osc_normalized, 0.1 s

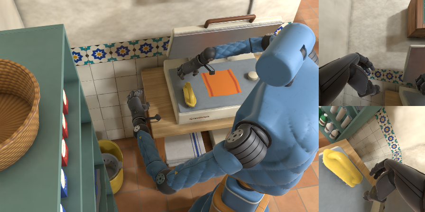R 551 -297 120, 20 -32 -92, 70 71 -9, 50, tips 17 14 124, 27 80 125, 6 80 125, -16 80 121. L 591 63 238, 26 -82 -51, -83 9 -56, 48, tips 17 -15 123, 26 -79 125, 6 -79 124, -15 -79 121. Camera -81 843 1431, 38 -51 -77, -82 -58 -1

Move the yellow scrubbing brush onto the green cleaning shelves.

[-0.050, 0.065, -0.033, 0.002, -0.001, -0.004, -0.04, 0.000, 0.000, 0.000, 0.000, 0.000, 0.000, 0.000, 0.000, 0.000, 0.000, 0.000, 0.000, 0.000, 0.000, 0.000, 0.000, 0.000, 0.000, 0.00, 0.000, 0.000, 0.000, 0.000, 0.000, 0.000, 0.000, 0.000, 0.000, 0.000, 0.000, 0.000]
